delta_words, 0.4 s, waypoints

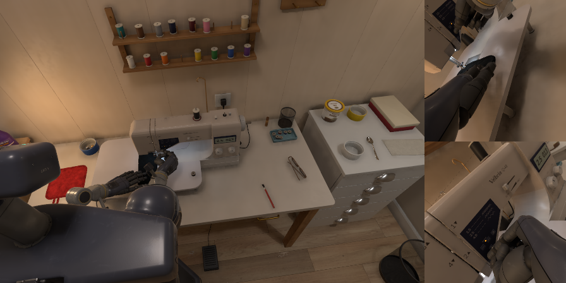R -253 836 644, -47 24 85, 88 1 48, 0, tips 21 44 80, 17 47 124, 6 43 74, -10 40 66, -22 38 60. L -409 953 497, 8 98 16, -68 17 -71, 29, tips 56 -104 74, 26 -143 96, 4 -153 101, -18 -145 98, -40 -123 85. Base. Camera 1749, -3 77 64, 100 4 0

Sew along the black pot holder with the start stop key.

R near 5 tipaway 0t500500500i500501501m500500500r500500500l500500500 L left 2 down 2 away 3 tipnear 1 cw 1 close 2t500500500i501502502m500501502r500500500l500500500 B500500500
